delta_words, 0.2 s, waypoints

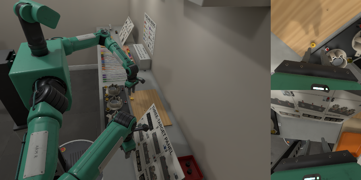R -24 702 418, 0 100 0, 48 0 -88, 38. L -3 820 991, 0 100 0, -63 0 -78, 34. Base. Camera 900, 2 62 78, 100 -3 0

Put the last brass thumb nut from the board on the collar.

R right 0 L right 6 down 27 away 14 ccw 4
